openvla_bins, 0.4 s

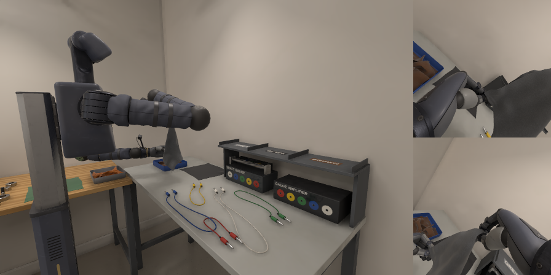R -183 -107 1121, 22 78 58, 33 -62 71, 0, tips 15 45 122, 21 56 125, 5 55 125, -12 51 122, -28 53 109. L -223 80 1210, 88 7 -47, -47 15 -87, 0, tips 14 -46 125, 24 -50 125, 5 -49 126, -12 -47 122, -28 -49 109. Base. Camera 432, -2 -99 -15

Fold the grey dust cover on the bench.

134 133 124 127 130 134 0 128 128 128 128 128 128 128 128 128 128 128 128 128 128 128 123 121 136 151 133 143 0 128 128 128 128 128 128 128 128 128 128 128 128 128 128 128 128 128 128
